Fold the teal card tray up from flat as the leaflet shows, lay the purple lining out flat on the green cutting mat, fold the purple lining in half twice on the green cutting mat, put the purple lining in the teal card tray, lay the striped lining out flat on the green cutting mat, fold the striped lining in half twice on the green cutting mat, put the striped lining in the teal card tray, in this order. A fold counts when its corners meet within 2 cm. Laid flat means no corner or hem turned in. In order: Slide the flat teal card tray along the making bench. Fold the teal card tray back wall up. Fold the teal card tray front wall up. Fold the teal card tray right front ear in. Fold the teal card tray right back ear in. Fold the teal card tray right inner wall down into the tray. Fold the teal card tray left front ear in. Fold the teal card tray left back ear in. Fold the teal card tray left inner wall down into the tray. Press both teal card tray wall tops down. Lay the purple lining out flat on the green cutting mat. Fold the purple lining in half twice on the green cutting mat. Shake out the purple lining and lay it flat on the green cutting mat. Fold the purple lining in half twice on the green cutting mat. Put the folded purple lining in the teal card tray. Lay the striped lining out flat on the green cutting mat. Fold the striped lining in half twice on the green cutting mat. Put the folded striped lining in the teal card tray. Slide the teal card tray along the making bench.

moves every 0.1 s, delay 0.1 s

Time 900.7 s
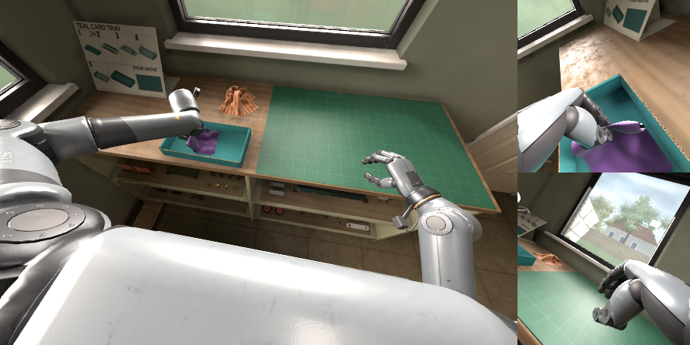C560 R586617318477577559493438578026t517525623i525568625m506568624r485569621e577609187 L430642378523596517597480484000t516466625i524450625m506450625r487452621e393563295 E510560

L492504501
L490504502500500498500
L489506502500500498500
L488507501500500497500
L488506502500500497500
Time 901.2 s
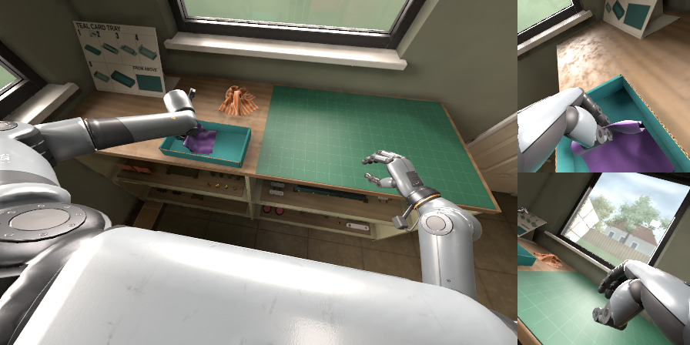C560 R586617318477577559493438578026t517525623i525568625m506568624r485569621e577609187 L426645379525596516596477485000t516466625i524450625m506450625r487452621e392563294 E510560

L487505502499500497500
L488505502499500497500
L489505502500500497500
L492504501500500498500
L494503501500500498500
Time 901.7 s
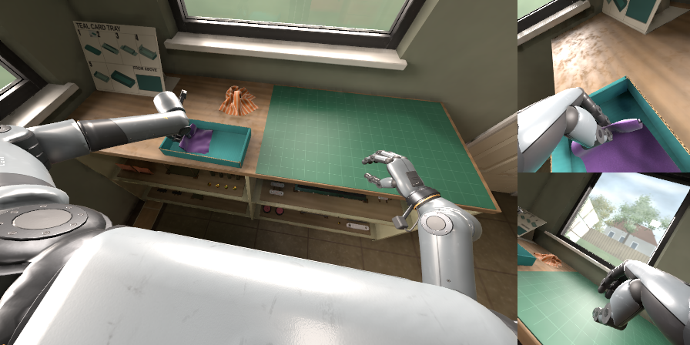C560 R586617318477577559493438578026t517525623i525568625m506568624r485569621e577609187 L420648380531594515595471485000t516466625i524450625m506450625r487452621e390563292 E510560

hold
hold
hold
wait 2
L499500500t502486496i499506498m500503498r500498500
L498499500t502495498i501494501m500495499r499492500
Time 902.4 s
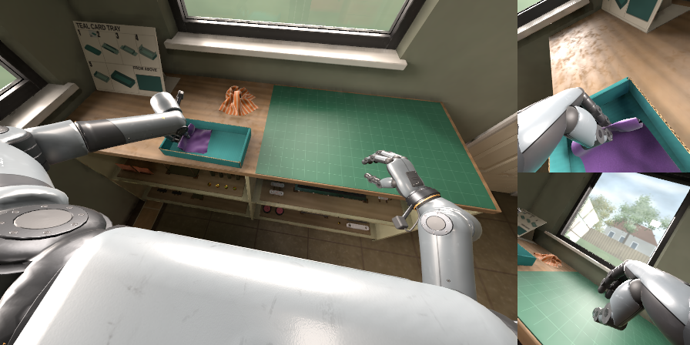C560 R586617318477577559493438578026t517525623i525568625m506568624r485569621e577609187 L418649380532593515594470485000t516466625i524450625m506449625r487452621e390563292 E510560

L497499500t501505499i501487501m500485499r498480502
L497498500t501510499i502483500r499486500
L497497500t500511500i502484499m500489500
L497497501i501491499m500490500r499494499
L497496501t500502500m500494500
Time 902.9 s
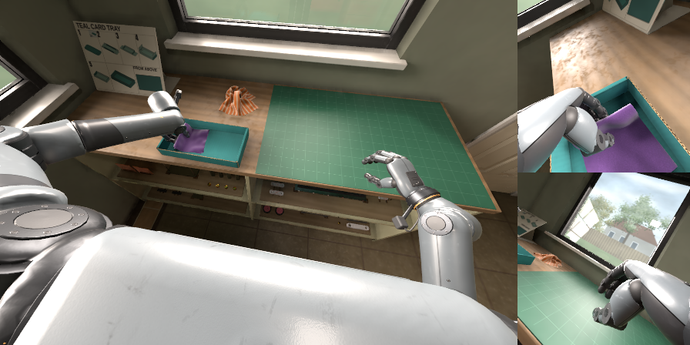C560 R586617318477577559493438578026t517525623i525568625m506568624r485569621e577609187 L417648380532593515594470485024t517474623i525433625m506435624r486436621e390563291 E510560

L497495501m500497500
L498495500
L498494500m500501500
L497492500m500501500
L496490501
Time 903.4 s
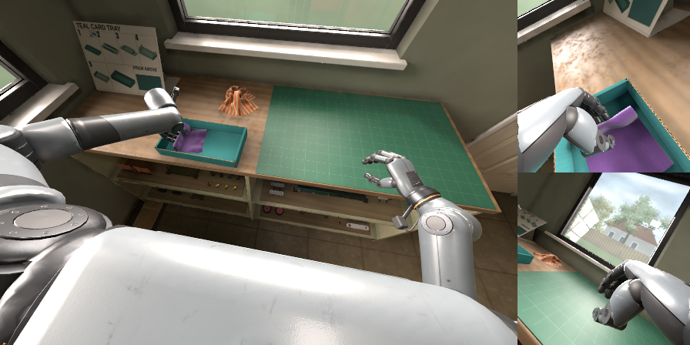C560 R586617318477577559493438578026t517525623i525568625m506568624r485569621e577609187 L415645380532593515594470485027t517475623i525432625m506430624r485431621e389561291 E510560

L496486501
L496482501
L497478501
L499477500
L500477500e498486499
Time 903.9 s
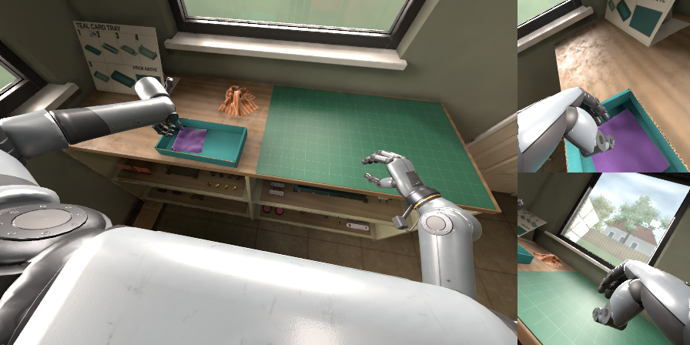C560 R586617318477577559493438578026t517525623i525568625m506568624r485569621e577609187 L413634381532593515594470485027t517475623i525432625m506431624r485431621e387556289 E510560

L502478499
L503481499
L503486499
L502491500
hold
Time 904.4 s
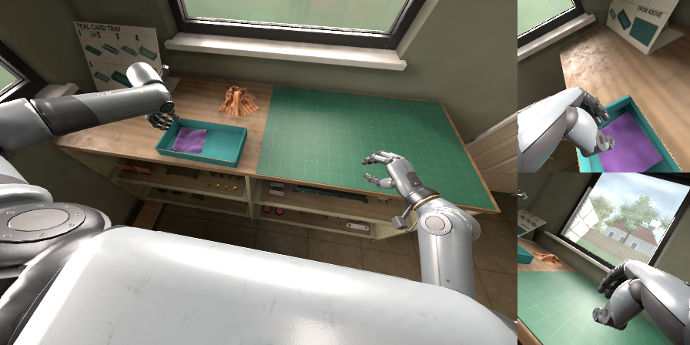C560 R586618318477577559493438578026t517525623i525568625m506568624r485569621e577609187 L414626380532593515594470485027t517475623i525432625m506431624r485431621e386552288 E510560

hold
hold
B504500505
B514500518
L499501501 B527501536
R499501505 L498503503499500500500 B539502553
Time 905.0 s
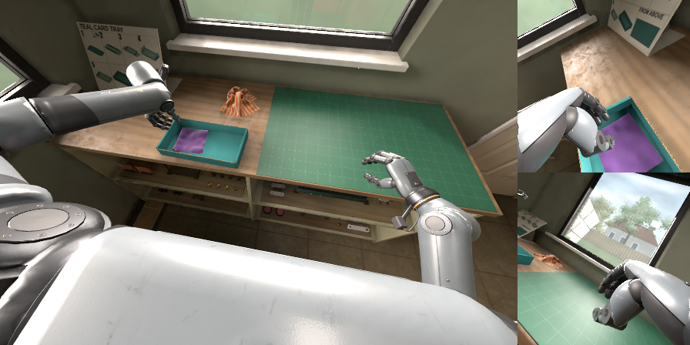C560 R586617318477577559493438578026t517525623i525568625m506568624r485569621e578609192 L414625381532593515594470485027t517475623i525432625m506431624r485431621e385552290 E510560

B546503562
R498501504 B547503561
B542502554
B533501541
B520501525
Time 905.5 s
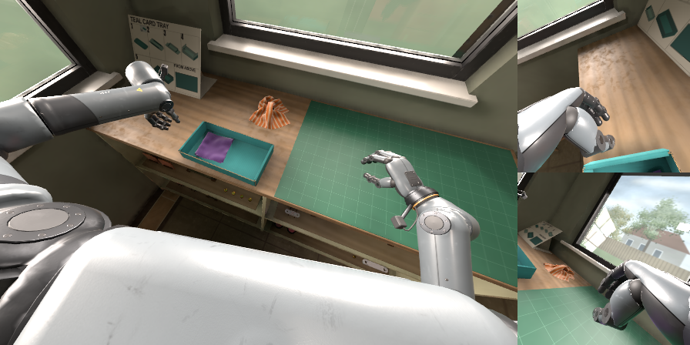C560 R586618318477578559493439579026t517525623i525568625m506568624r485569621e578609189 L414627380532594514594470485027t517475623i525432625m506431624r485431621e385551287 E510560

R501499496
L502498498
hold
R501499499
hold
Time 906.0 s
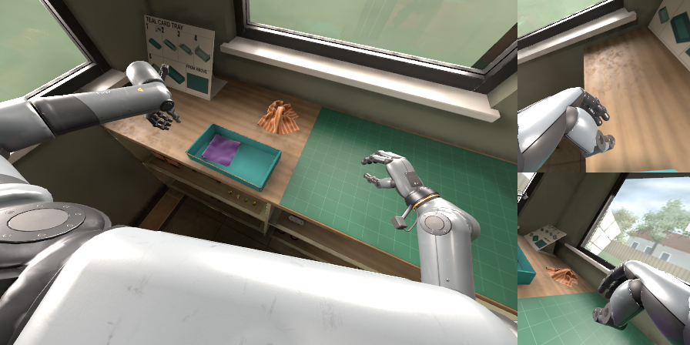C560 R586617318477577559493438578026t517525623i525568625m506568624r485569621e577609188 L414626381532593515594470485027t517475623i525432625m506431624r485431621e386552289 E510560

hold
hold
hold
hold
hold
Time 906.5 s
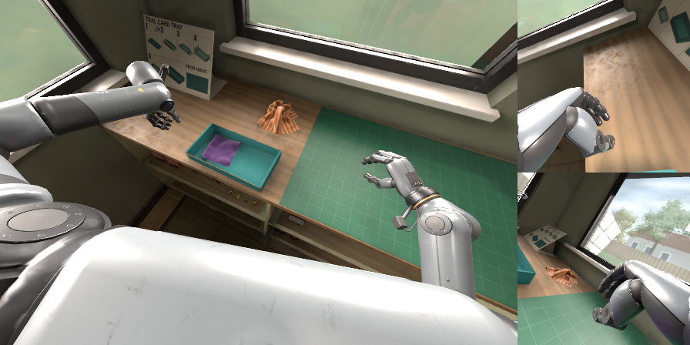C560 R586617318477577559493438578026t517525623i525568625m506568624r485569621e577609187 L414626380532594515594470485027t517475623i525432625m506431624r485431621e386552288 E510560

R497501505499500500500t500495500i500505500m500505500r500505500 L504499502500502501500t500505500i500495500m500496500r500496500
R495501510498500499500t500494500i501507500m500507500r499506500 L509497503500505501500t500506500i501494500m500494500r499494500
R493501514497501499500 L512497504500509502500
R493501516497501499500r500503500 L514497504501512503500
R491502518496501499500 L516496504501514503500i500499500
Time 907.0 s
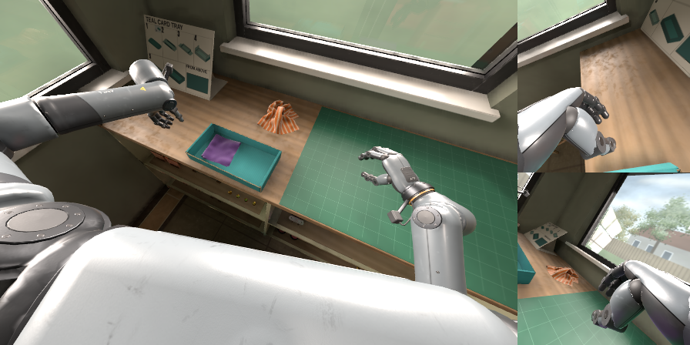C560 R585618321478579557493440580037t516520623i526574625m506574624r485574621e577612192 L417625381532594512593472478037t517480623i526426625m506426624r485426621e387552289 E510560

R490502520495501498500 L518495505501516504500
R489501521495501498500 L519495506501517504500
R489502522495501498500 L520495506501517504500
R488502523495501498500 L521495506501517504500
R488502523495501498500 L521495505501516504500
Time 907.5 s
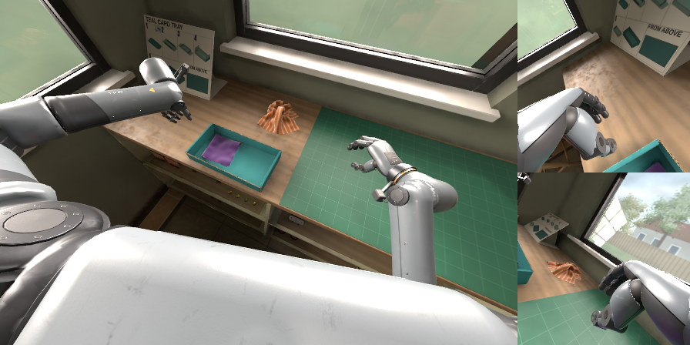C560 R579619332481585550492448585039t516519623i526575625m506575624r485575621e576618205 L427623384527596505584479451039t517481623i526425625m506425624r485425621e389553292 E510560

R489502522495501498500 L520494505501516504500
R489503522494501498500 L520494506501517503500
R489503523494502498500 L520495506501517503500
R488502523495502498500 L520494506501516504500
R488502523495501498500 L521494506501516504500e506497508
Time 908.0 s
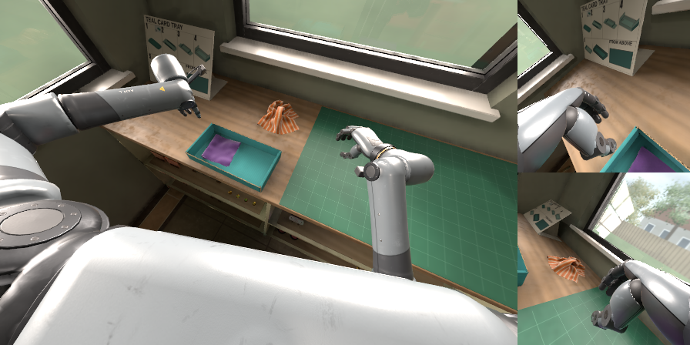C560 R573621344485590541493458590039t516519623i526575625m506575624r485575621e575621222 L438620387521598499566485426039t517481623i526425625m506425624r485425621e391554295 E510560

R489503523495501498500e495501530 L521495506501516504500
R489503523495500498500 L522495506501517504500
R488503522496499498500 L523497505501517503500
R488504522496498497500 L524499505501517503500
R488504522495497497500 L526499506502516503500
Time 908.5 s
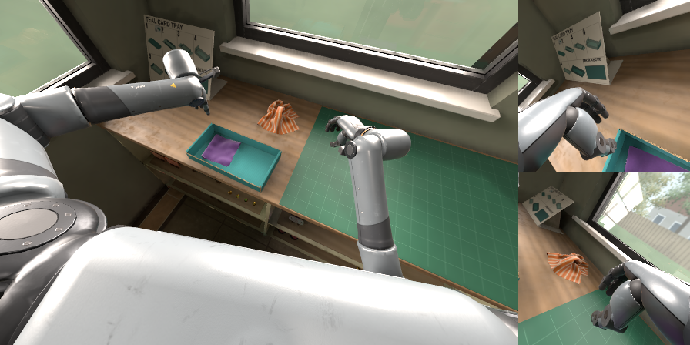C560 R567623356489594532492467594039t516519623i526575625m506575624r485575621e574621238 L449618390512599495541491409039t517481623i526425625m506425624r485425621e395554300 E510560

R488505522495497498500 L529501506503516502500
R488505523496497498500 L530503506503517502500
R488504522496497497500 L530505506504517502500
R488504521496497497500 L531506506504516502500
R488505522496497498500 L532506506503516501500
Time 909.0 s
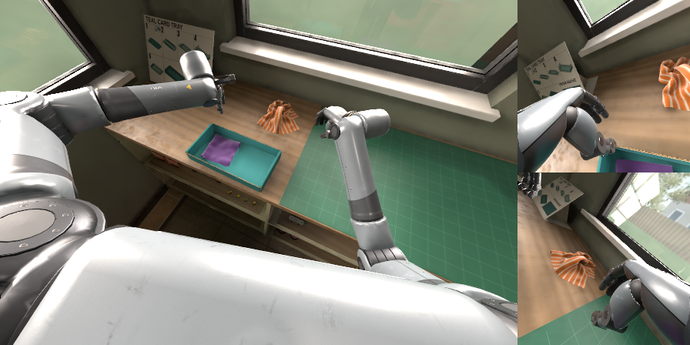C560 R560625369493597522484477596039t516519623i526575625m506575624r485575621e574616256 L466619394506600498508498400039t517481623i526425625m506425624r485425621e402559306 E510560

R487505522495496498500 L533505507503517501500
R488505522495496497500e503486526 L532506507504517502500
R489505522496497497500e507483525 L532506507504517502500
R490506521496497498500 L532508507504516501500
R490507521496497498500 L531510508504516501500
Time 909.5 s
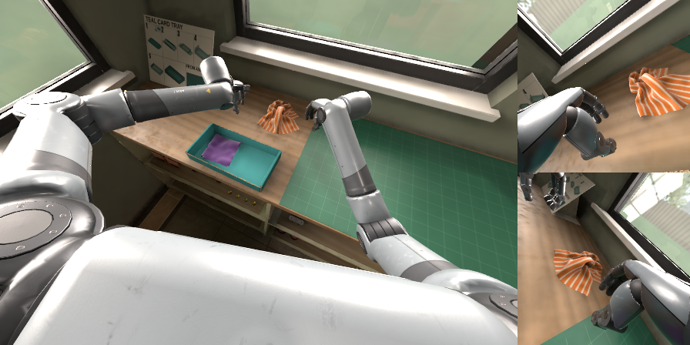C560 R554629381496599513477487596039t516519623i526575625m506575624r485575621e575608270 L483623398502600503476503403039t517481623i526425625m506425624r485425621e412563312 E510560

R490508520497498498500 L530513508503515501500
R491509519498498499500 L528514510501513500500
R492509517498498500500 L525516510500511500500
R494507515498499499500e500487515 L523516510501509500500
R495507512499499499500 L520515509501506500500e523505507
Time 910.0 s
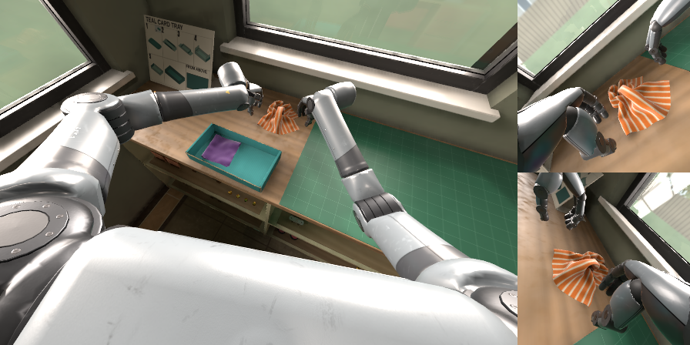C560 R549633390498600507473493596039t516519623i526575625m506575624r485575621e572603279 L497629403502600505454505411039t517481623i526425625m506425624r485425621e422566316 E510560

R497506510e502490510 L517513507500504500500
R497503506 L510507504
R500500502500500500500 L503503501501501500500
hold
hold
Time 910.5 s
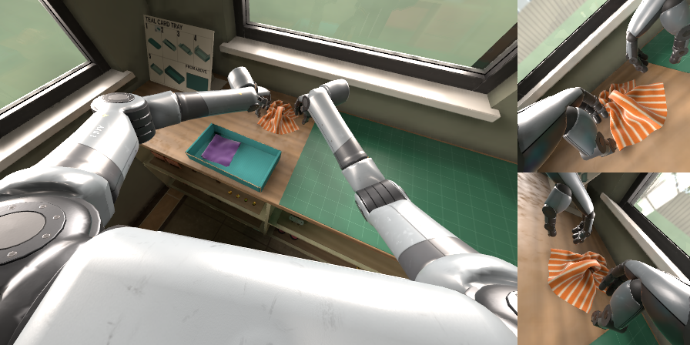C560 R548636395499600506472494596039t516519623i526575625m506575624r485575621e572598283 L504635406502600506448506415039t517481623i526425625m506425624r485425621e431568319 E510560

R499502502t500497500i500502500m500502500r500502500 L500502500t500503500i500498500m500498500r500498500
R498505504500499500500 L501505502499499500500
R496506506499499500500 L502507503t500502500
R496507508499498500500e499490509 L503508504499498500500
R495508509499498500500 L504509504499498501500
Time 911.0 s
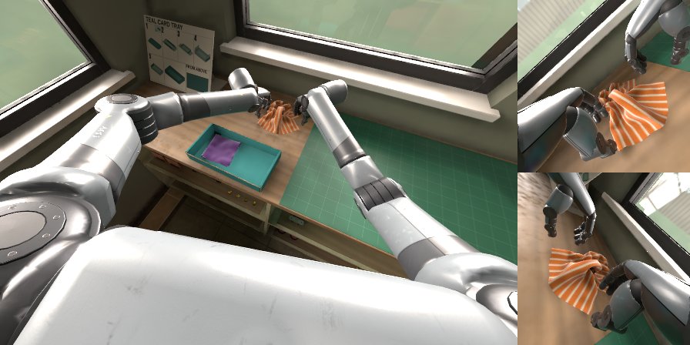C560 R547637396499600505471495596043t516517623i526577625m506577625r485577621e571597285 L505637407502600505448505415043t516483623i526424625m506423624r485423621e433569319 E510560

R497509509499498499500e496487511 L504510505499498501500
R495510510499498499500 L504510505499498501500
R496510511499498500500 L503511505499498501500
R494511509499498500500 L503511504499499501500
R495511508499498500500 L502512503499499500500
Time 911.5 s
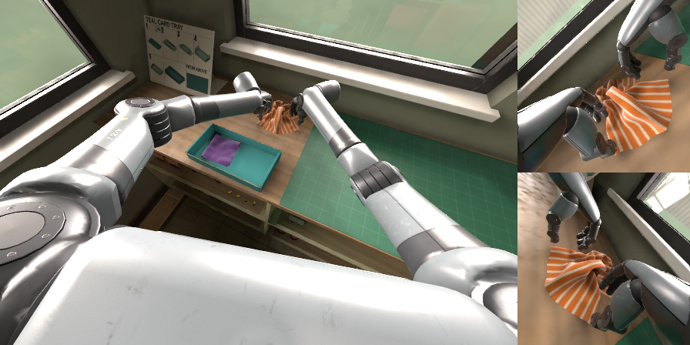C560 R544643402499600502467498594044t516516623i526577625m506577625r485577621e565588293 L507643410500600502452502412043t516483623i526424625m506423624r485423621e442572320 E510560

R496512506 L501512502
R497512503 L501512501
R499512501 L500510500
R500511501 L500509499
R500509500 L500508500
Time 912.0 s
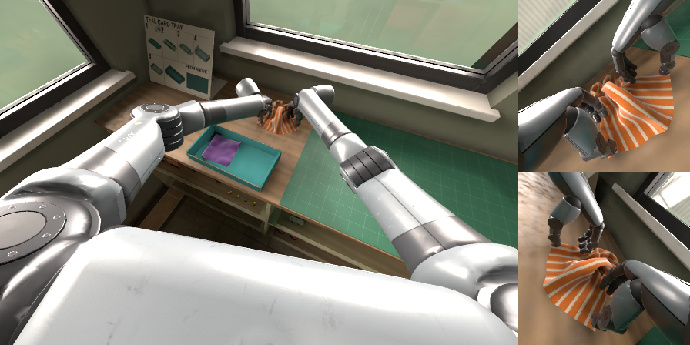C560 R543649404499600501466499594044t516516623i526577625m506577625r485577621e560583296 L508649410501600502452502412043t516483623i526424625m506423624r485423621e446574319 E510560

R500507499 L500506500
R500504500 L500503500
hold
hold
L500500500
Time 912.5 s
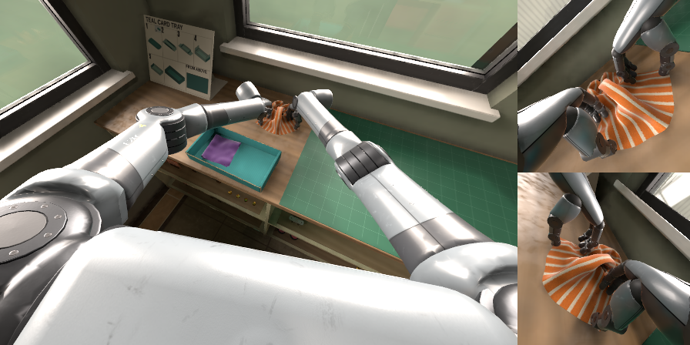C560 R543652404499600501466499594044t516516623i526577625m506577625r485577621e557581297 L507651410500600502452502412043t516483623i526424625m506423624r485423621e447576319 E510560

hold
hold
R501501500 L500501500
R501502500 L500502500
R499502500 L500503500
R499502500 L499502500
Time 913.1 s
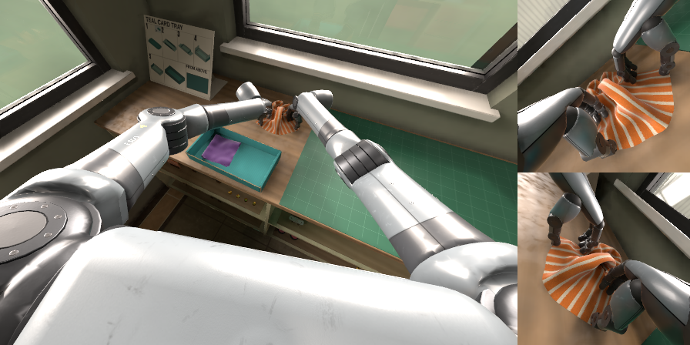C560 R543653404499600501466499594044t516516623i526577625m506577625r485577621e556580297 L508652410500600502452502412043t516483623i526424625m506423624r485423621e448576318 E510560

R500503500 L500502500
R500503499 L500503500
R500504499 L500504500
L500504500
hold
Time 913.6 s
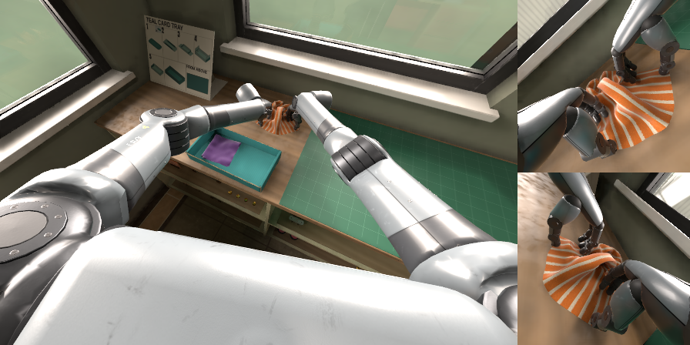C560 R543654405499600502466498594044t516516623i526577625m506577624r485577621e554578299 L507653411500600502452502412043t516483623i526424625m506423624r485423621e449577319 E510560

Rt501500501
hold
Lt501500500m500499501
R501504500
hold
Rt501500500
R500504500500500500500t501503500i500497500m500497500r500497500 Lt500498501i500503500m500502501r500503500
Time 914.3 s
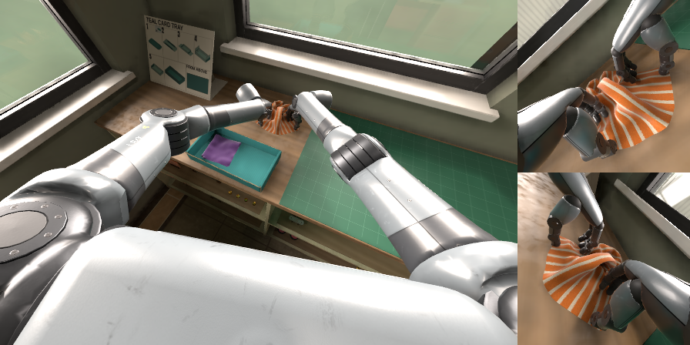C560 R543653405499600501466498594043t517517624i526577625m506577624r485577621e553577299 L508653411500600502452502412043t517483623i526424625m506423624r485423621e449576319 E510560

Rt500505500i500495500m500495500r500495500 L500505500t500495500i500505500m500505500r500505500
Li500505500
Rt500505500i500495500m500495500r500495500 L500505500t500494500i499505500m500505500r500505500
Rt500505500i500495500m500495500r500495500 L500504500i499505500m500505500r500505500
R500505501t500505500i500495500m500495500r500495500 Lt500495500i499505500m500505500r500505500
Rt501506500i500495500m500495500r500495500 Lt501494500i499506500m500505500r500505500
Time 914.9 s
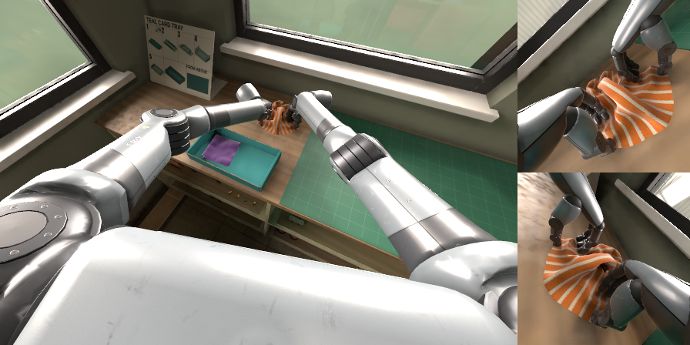C560 R543653405500600501465499594032t516521624i526569625m506569624r485569621e553577299 L508653411500600502452502412032t516480624i525431625m506431624r485431621e449576319 E510560

Rt501507499i500495500m500495500r500495500 Lt501494500i499506500m500505500r500505500
Rt501507499i500495500m500495500r500495500 Lt501493500i499506500m500505500r500505500
R500504501t500506500i500495500m500495500r500495500 Lt500493499i499506499m500505500r500505500
Rt500505500i500495500m500495500r500495500 Lt500492499i499506499m500505500r500505500
Rt500505500i500495500m500495500r500495500 Lt500492499i499505500m500505500r500505500
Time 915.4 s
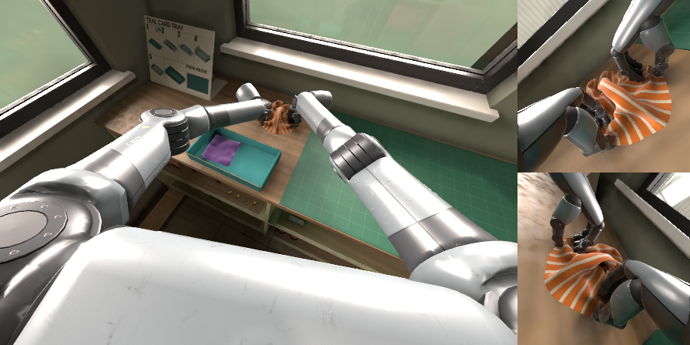C560 R543653405500600501466499594019t517527624i525563625m506562625r486562621e553577300 L507653411500600502452502412021t517475624i525439625m506437624r486438621e449576319 E510560

Rt500506500i500495500m500495500r500495500 Li500504500m500505500r500505500
Rt501506500i499495500m500495500r500495500 Lt500495500i500504500m500505500r500505500
Rt501506500i499495500m500495500r500495500 Lt501495500i499505500m500505500r500505500
Rt501507500i499494500m500495500r500494500 Lt501494500i500505500m500505500r500505500
Rt500506500i499494500m500495500r500494500 L500505501t501493499i499506499m500505500r500506500
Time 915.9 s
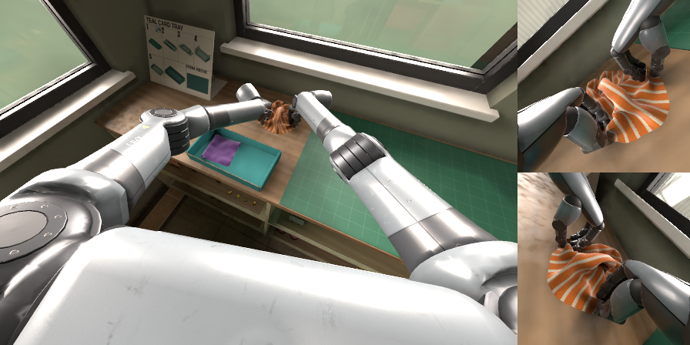C560 R543653405500600502466498594005t517533624i524555625m506555625r487555621e553577300 L508653411500600502452502412008t516470624i524445625m506445624r487445621e449576319 E510560

R501505500t500507500i499494499m500495500r501494500 Lt500492499i500505499m500505500r501506500
Rt500507499m500495499 Lt500492499m500505500
R501505500t500506499m500498499 Li500503499m500504500
Rt501511497i499493498m500496498 L500504501t500495499i500501500m500501500
R501505500t501515495i499491496m500495497 Lt501490498i500504499m500502499
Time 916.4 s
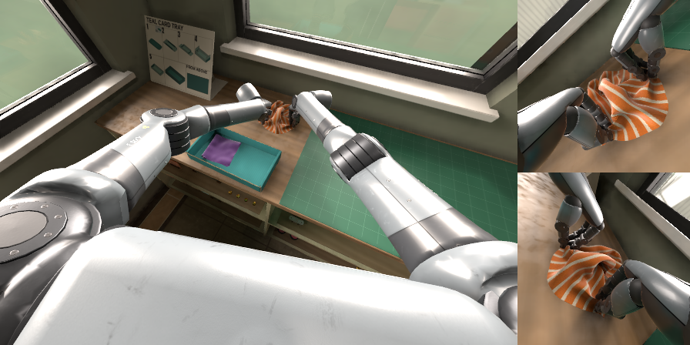C560 R543653405500600502465498594000t517536625i524552625m506551626r487547621e553577300 L508653411500600502452502412000t517466625i524450625m506451625r487452621e449576319 E510560

Lt501486496i499506498m500503498
L500505500t501485495i499507497
Li499507497m500504498
R501504500i499490497
hold
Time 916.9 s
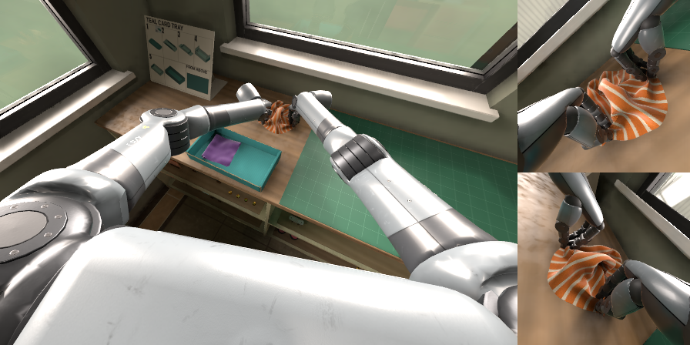C560 R543653405499600502465498594000t517537625i524552625m506552626r487547621e554578299 L508653411500600502452502412000t516465624i524450625m506451625r487452621e449577319 E510560

hold
hold
R500501500t501515495 L500501500t502485496
R501496500 L500497500i499508497
R502490500 L500492500
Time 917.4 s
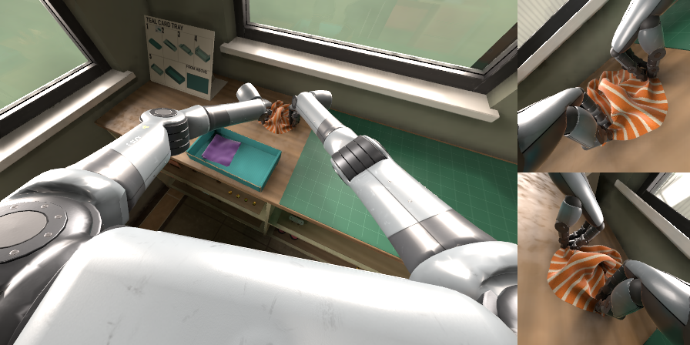C560 R542653405499600501465498594000t517537625i524551625m506552625r487547621e556581297 L508653410500600502452502412000t516465624i524450625m506451625r487452621e448576318 E510560

R502486499 L500487500
R502485498501502500500 L500484499
R502486498501504501500 L500484499501499499500
R503486498501505502500e516511492 L500484499501497498500
R503485498501506502500 L500483498501497497500
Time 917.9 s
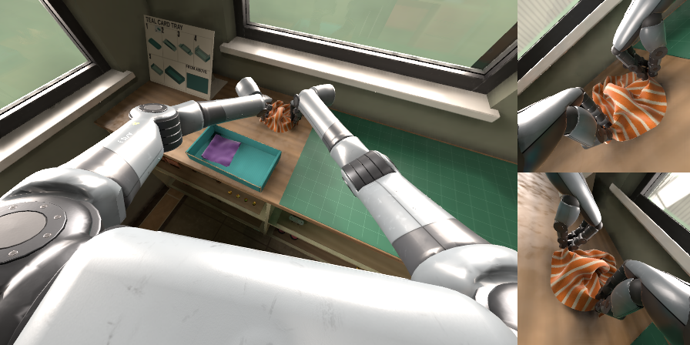C560 R544647404499600502468497595000t517537625i524551625m506552625r487547621e562586294 L508646410501600503453503412000t516464624i524450625m506451625r487452621e444574319 E510560

R504486498501507502500 L500482497501497497500
R504486497502507503500 L501483497501497497500
R504486497502506503500 L501483497501497497500
R505486497501506502500 L501483497501497497500
R505486498501507502500 L502483498502497497500
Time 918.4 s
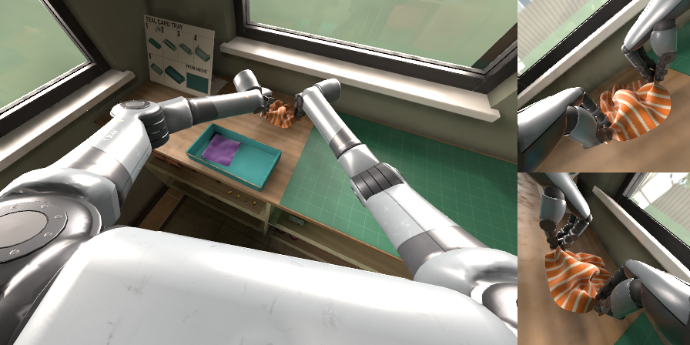C560 R545638403495600506481493598000t517537625i524551625m506552625r487547621e569592289 L508636409506600505459507409000t516464624i524450625m506451625r487452621e435571319 E510560

R505486497502507502500 L503483497502497497500
R505485497502506502500 L503484497501497497500e491494500
R506485496502505502500 L504484496501498497500
R507484496503504503500 L504484496502498497500
R508483495503503503500 L505483496502498497500
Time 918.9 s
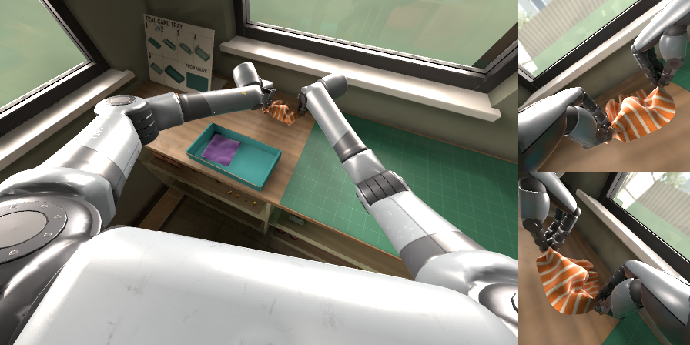C560 R548630402492599510492490599000t517537625i524551625m506552625r487547621e572594287 L510627408511599508464512407000t516464624i524450625m506451625r487452621e431569319 E510560

R508483495503503502500 L505483496502498497500
R507484495503503502500 L505483496502498497500
R508484495503503502500 L505484497502498497500
R509483495503503502500 L505484497502498497500
R508483495502503503500 L505484497502498497500
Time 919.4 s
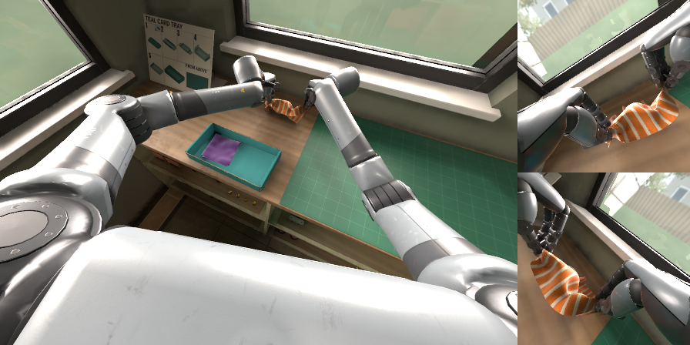C560 R552621399488598516499483599000t516537625i524551625m506552625r487547621e576597283 L513618406516598513469518407000t516464624i524449625m506451625r487452621e428568318 E510560

R508483496502504503500 L505484496502498496500
R508483496503504502500 L505483496502498497500
R508483495503503502500 L504484497502498497500
R508482495503502502500 L505483497502499497500
R508482495503502502500 L505484497502499498500e498495500
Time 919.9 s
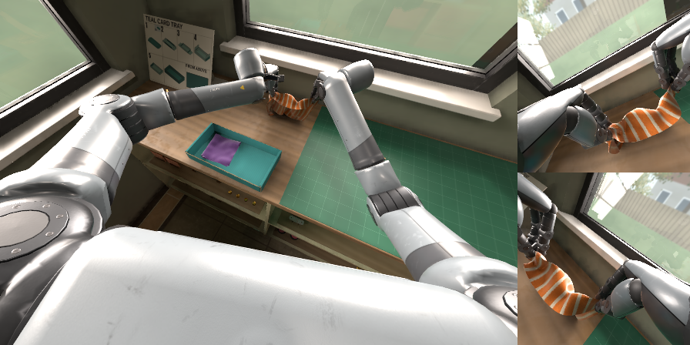C560 R557610397485596523506478597000t516537625i524551625m506552625r487547621e580599279 L516608404522596518474523406000t516464624i524449625m506451625r487452621e426568317 E510560

R507483495503502502500 L505483497502498498500
R507483496503502501500 L504484497502498498500
R507482496503502501500 L505484496502498498500
R507481496503502502500 L505483497503498497500
R507482497503502502500 L505484497
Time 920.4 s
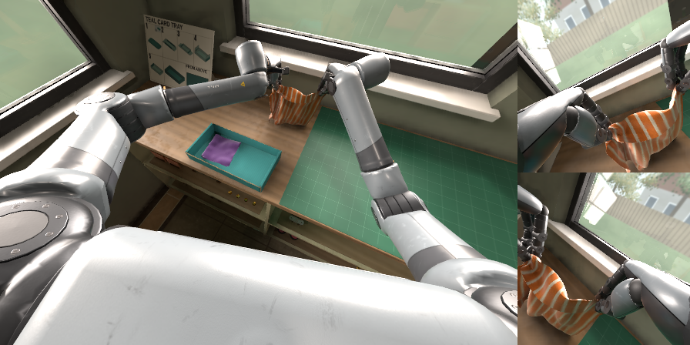C560 R560602395483594529510473596000t516537625i524551625m506552625r487547621e581600278 L518600402525594522478528407000t516464624i524449625m506451625r487452621e426566318 E510560

R507483497503502501500 L505485497502499498500
R507483497503502501500 L505484497502498497500
R506485496502502502500 L505485497502498497500
R505486496502501502500 L504487497502499498500e500495501
R505487497503501501500 L503488497502499499500
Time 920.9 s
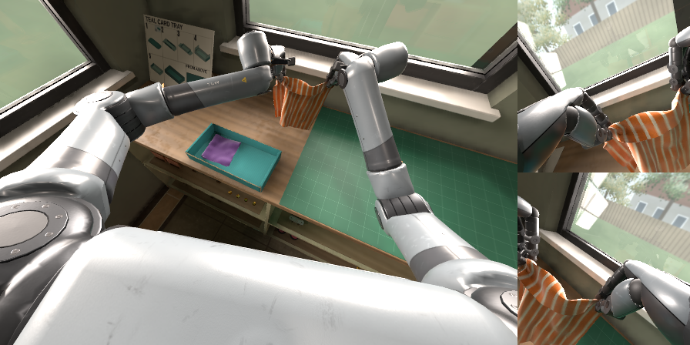C560 R564593393481592534515468594000t516537625i524551625m506552625r487547621e583600277 L521592401529592527482533407000t516464624i524449625m506451625r487452621e426566318 E510560

R505488498 L503489498501499499500
R504491498501501500500 L503492498501499499500
R502494499 L502495499
hold
hold
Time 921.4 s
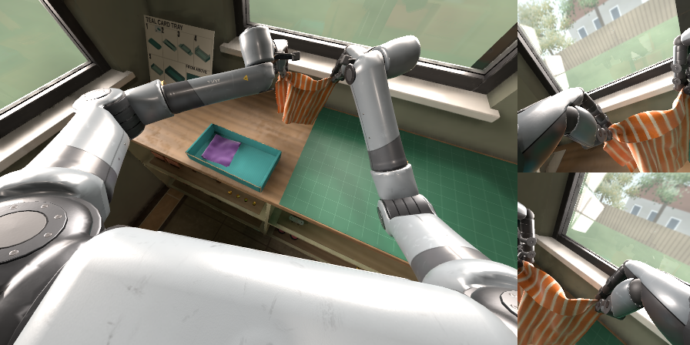C560 R566588392481591537517465592000t516537625i524551625m506552625r487547621e584599277 L522587400530591529484535408000t516464624i524449625m506451625r487452621e426565318 E510560

hold
hold
hold
hold
hold
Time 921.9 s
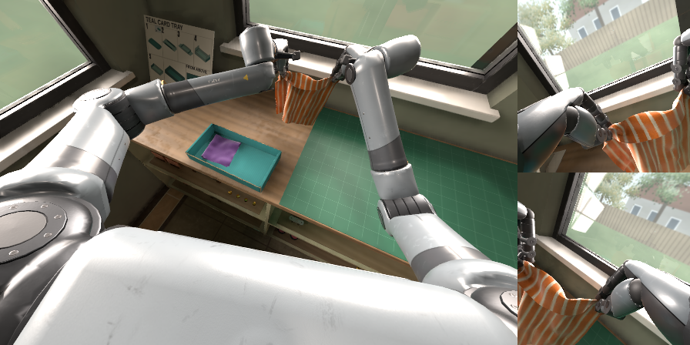C560 R566588392481591537517465592000t516537625i524551625m506552625r487547621e584599277 L522587400530591529484535408000t516464624i524449625m506451625r487452621e426565318 E510560

hold
hold
hold
hold
hold
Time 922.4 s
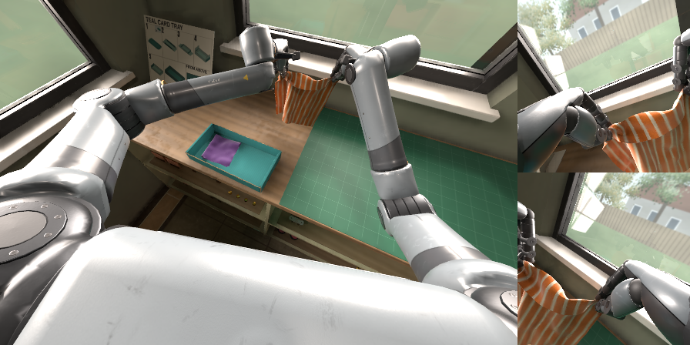C560 R566588392481591537517465592000t516537624i524551625m506551625r487547621e584599277 L522587400530591529484535408000t516464624i524449625m506451625r487452621e426565318 E510560

hold
hold
hold
hold
hold
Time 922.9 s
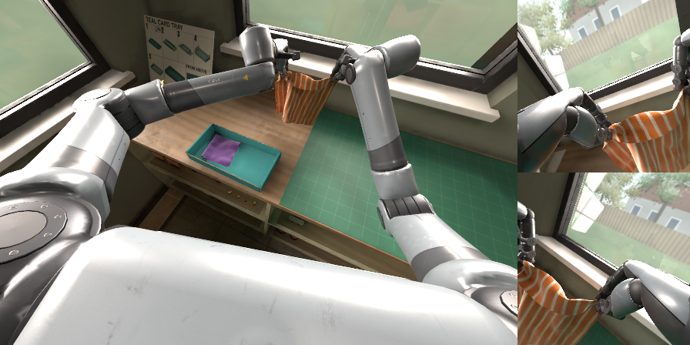C560 R566588392481591537517465592000t516537624i524551625m506551625r487547621e584599277 L522587400530591529484535408000t516464624i524449625m506451625r487452621e426565318 E510560

hold
hold
hold
hold
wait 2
B495500493
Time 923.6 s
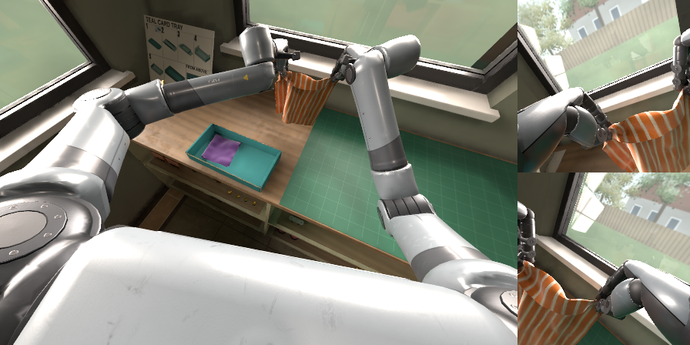C560 R566588392481591537517465592000t516537624i524551625m506551625r487547621e584599277 L522587400530591529484535408000t516464624i524449625m506451625r487452621e426565318 E510560

B484500478
R502499497 L502498497 B471501462
R504496493501500501500 B461501453
L503495492 B455502448
B454501446
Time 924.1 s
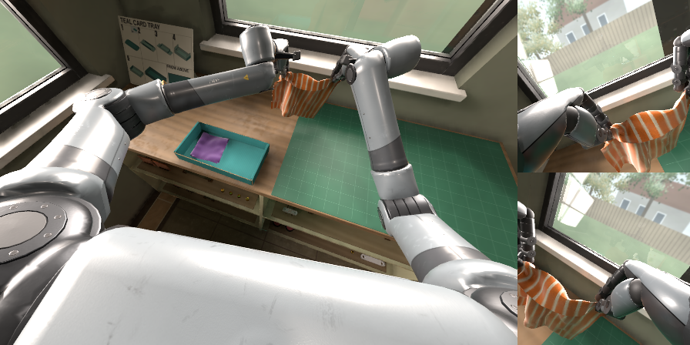C560 R566589392481591537517466593000t516537624i524551625m506551625r487547621e584599275 L523588400530591529484534407000t516464624i524449625m506451625r487452621e426565317 E510560

B459501450
B469500463
B482500479
R499503504 L499503504
R497502504 L496502504
